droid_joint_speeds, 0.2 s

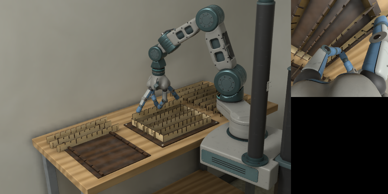R joints 34 -49 13 119 1 46 23, 530 -13 65, 4 -1 -100, 99 -16 4, 0, tips 0 -6 156, 117 0 144, 0 10 156, -116 0 145. Torso joints 584. Base. Camera -581 1227 776, 64 -67 -37, -73 -68 -4

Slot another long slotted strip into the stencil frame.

[0.00, 0.00, 0.04, 0.02, 0.00, -0.07, 0.00, 1.00, 0.000, 0.000, 0.000, 0.000, 0.000, 0.000, 0.000, 0.000, 0.000, 0.000, 0.000, 0.000, 0.000, 0.000, 0.000, 0.00]
